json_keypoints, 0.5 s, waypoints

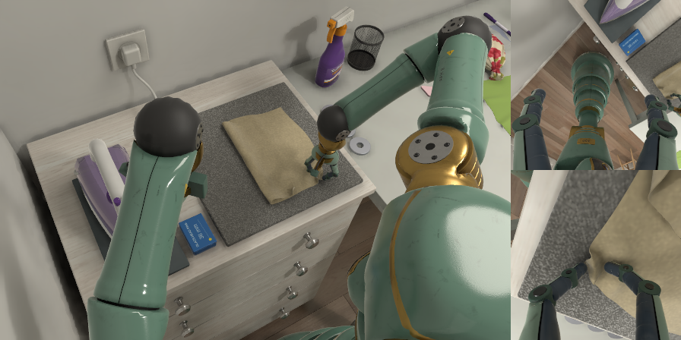R 184 -343 821, 0 0 -100, 99 -15 0, 14, tips 0 -13 96, 0 12 96. L 357 -17 1108, 0 0 -100, 0 -100 0, 83, tips 0 50 96, 0 -49 97. Camera 216 251 1642, 10 -56 -82, -96 -27 6
{"right": {"points": [184.7, -342.4, 941.4, 167.3, -340.4, 821.4, 201.2, -345.5, 821.3], "thumb": [0.0, -12.8, 95.9], "index": [0.0, 12.3, 95.8]}, "left": {"points": [357.7, -17.0, 1227.8, 357.5, -68.4, 1107.6, 357.4, 34.8, 1107.9], "thumb": [0.0, 49.7, 96.4], "index": [0.0, -49.3, 96.7]}}

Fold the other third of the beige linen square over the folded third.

{"right": {"points": [184.1, -342.4, 940.2, 173.7, -341.5, 820.2, 193.4, -344.4, 820.1], "thumb": [0.0, -4.6, 96.7], "index": [0.0, 7.7, 96.6]}, "left": {"points": [357.9, -17.4, 1227.7, 357.6, -68.6, 1107.6, 357.6, 34.6, 1107.9]}}
